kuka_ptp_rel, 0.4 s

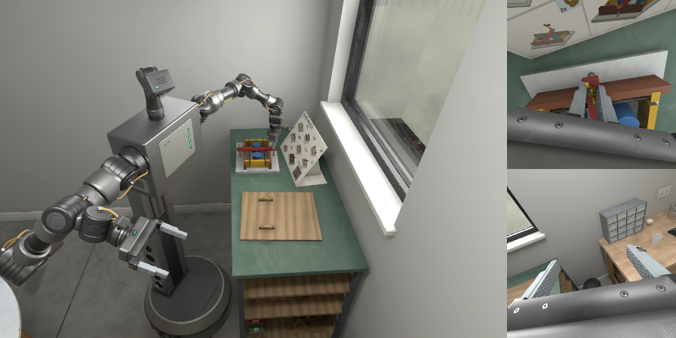R joints -28 79 75 133 -65 -5 -65, 460 -473 557, 93 21 -31, 21 -98 -1, 110. L joints 58 88 -93 75 -56 7 -97, 283 728 96, 0 0 -100, 5 -100 0, 17. Torso joints 927. Base. Camera 853 -840 1229, -33 71 -62, 91 42 0

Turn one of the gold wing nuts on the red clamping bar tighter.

R: PTP_REL {A1 0.03, A2 -0.08, A3 0.07, A4 0.01, A5 -0.07, A6 0.06, A7 -0.03}
L: PTP_REL {A1 -0.51, A2 0.40, A3 0.26, A4 0.71, A5 0.69, A6 -0.22, A7 -11.96}
L: GRIP(0.0)
